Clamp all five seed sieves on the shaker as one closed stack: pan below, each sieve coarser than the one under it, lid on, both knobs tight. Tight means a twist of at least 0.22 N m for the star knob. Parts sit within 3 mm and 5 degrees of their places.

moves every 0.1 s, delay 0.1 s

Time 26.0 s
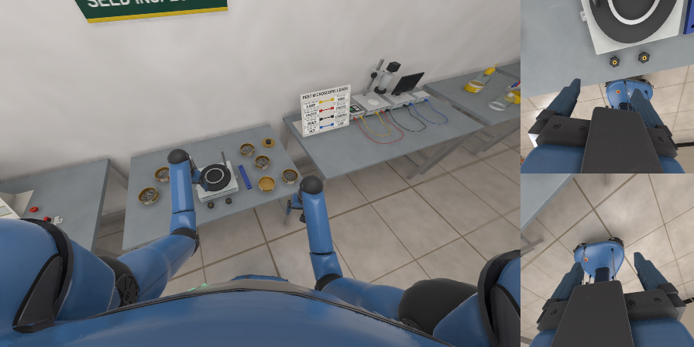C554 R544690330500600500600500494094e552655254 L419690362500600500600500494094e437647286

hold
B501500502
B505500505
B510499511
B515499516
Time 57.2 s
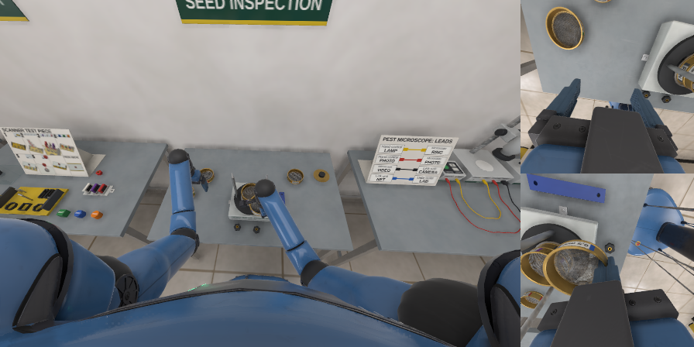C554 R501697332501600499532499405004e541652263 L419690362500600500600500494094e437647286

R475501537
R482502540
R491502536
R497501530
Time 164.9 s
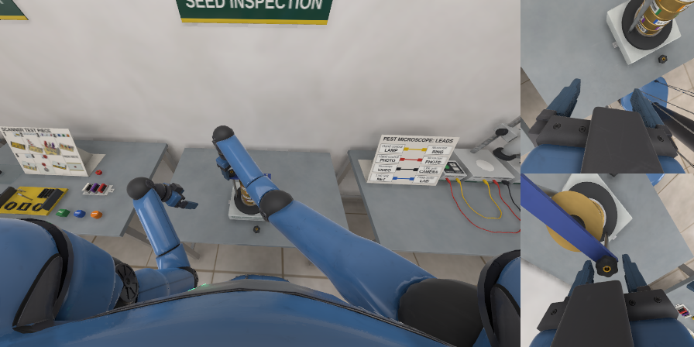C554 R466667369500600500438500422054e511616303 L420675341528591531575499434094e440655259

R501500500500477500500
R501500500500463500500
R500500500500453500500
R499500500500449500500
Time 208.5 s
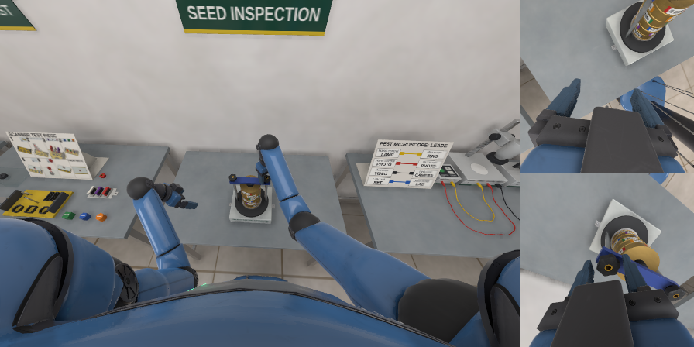C554 R507677368500600499419500441054e534636294 L420675341528591531575499434094e439655259

R500499499500489500500
R500499500500477501500
R500500500500463501500
R501500500500452500500
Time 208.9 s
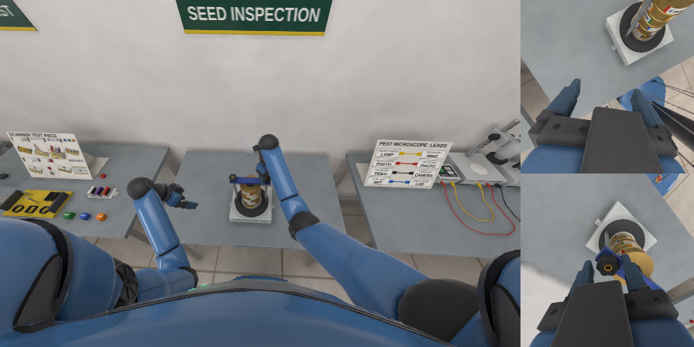C554 R507676368499600499436499423054e534636295 L420675341528591531575500434094e439655259

R501499500501447500500
R500499499501447500500
R500500499500447500500
R500499499500446500500
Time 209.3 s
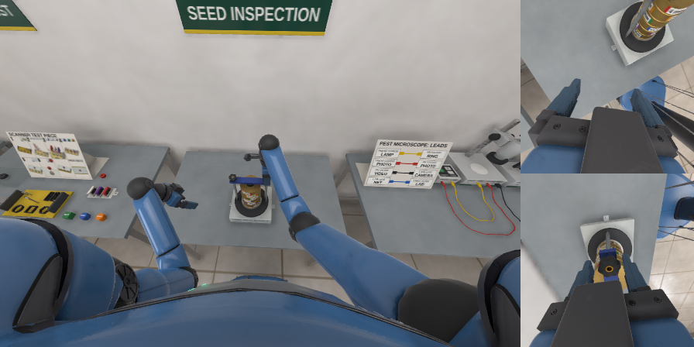C554 R507676368500600500521500402054e534636295 L420675341528591531575500434094e439655259

R500499500500446500500
R500501500500447500500
R500500500500447500500
R500500500500446500500
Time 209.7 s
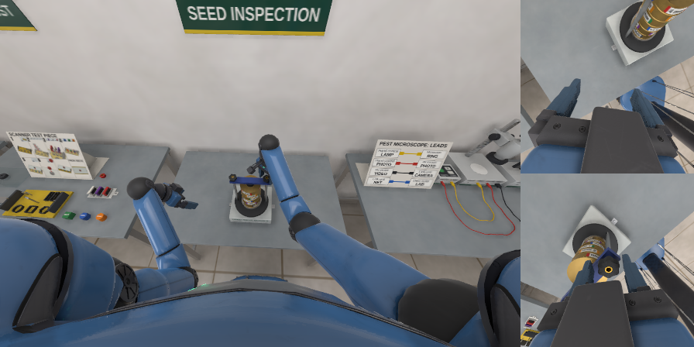C554 R507676368500600500580500441054e534636294 L420675341528591531575499434094e439655259

R500499500500446500500
R500499499500447500500
R500499499500447500500
R500500500500447500500
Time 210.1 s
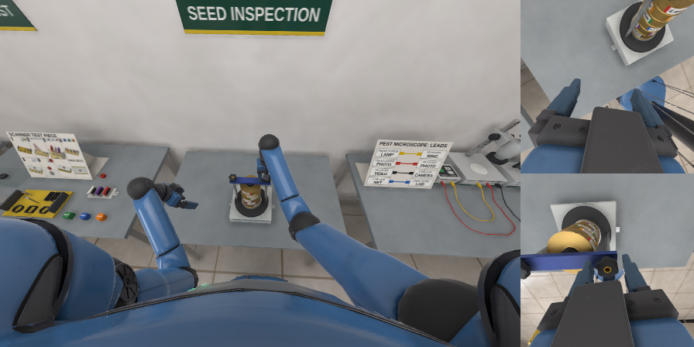C554 R507676368500600500596500529054e534636295 L420675341528591531575500434094e439655259

R500500500500447500500
R500500500500446500500
R500499500500446500500
R500499500501447500500
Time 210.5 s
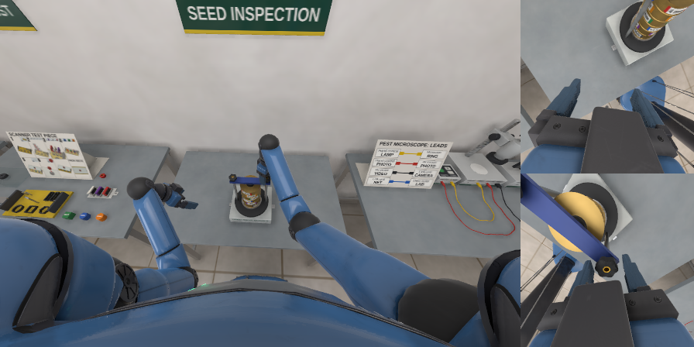C554 R507676368500600499544501590054e534636295 L420675341528591531575500434094e439655259

R500500499501447500500
R500500499500446500500
R500500500500446500500
R500500501500447500500
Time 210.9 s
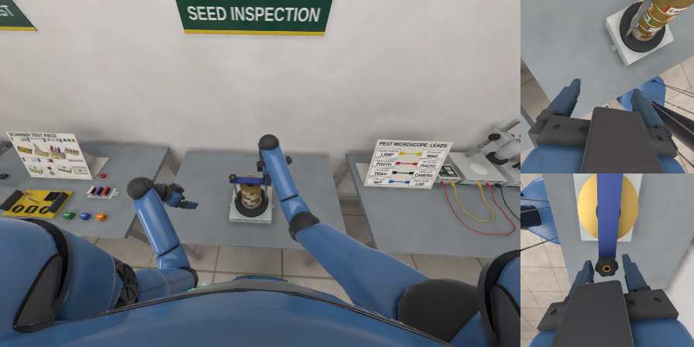C554 R507676368500600500474500596054e534636295 L420675341528591531575500434094e439655259

R500500500500447500500
R500499500500446500500
R500499499500446500500
R500499499500449500500
